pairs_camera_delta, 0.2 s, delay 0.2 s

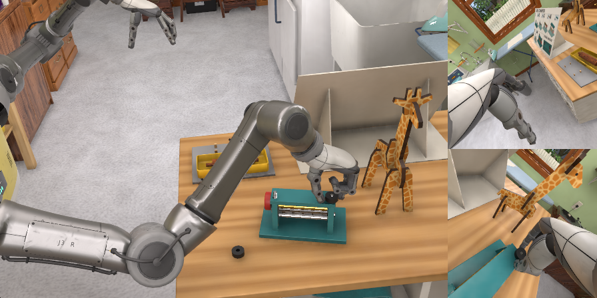R 228 97 998, 6 82 56, 98 -14 10, 15, tips 15 27 134, 16 71 136, 7 47 80, -11 44 71. L -214 -316 1402, 8 83 55, -98 16 -10, 104, tips 9 10 133, 25 -112 135, 6 -113 135, -11 -113 131. Camera 758, -8 -83 -55

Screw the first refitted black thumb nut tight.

R: position x=+0 y=+0 z=+0 grip=-15 thumb thumb_x=+1 thumb_y=+11 thumb_z=-2 index index_x=+2 index_y=-8 index_z=-3 middle middle_x=+0 middle_y=+0 middle_z=-3 ring ring_x=+0 ring_y=+0 ring_z=-2 | L: position x=+0 y=+0 z=+0 rotation rx=+0.0 ry=+0.0 rz=+0.0
